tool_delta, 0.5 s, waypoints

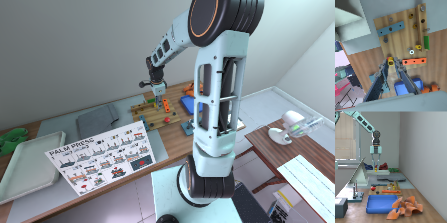R -58 536 493, -1 100 0, -39 -1 92, 21. Base. Camera 736, 0 78 63, 100 0 0

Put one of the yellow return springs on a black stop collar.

R329413483501500500479
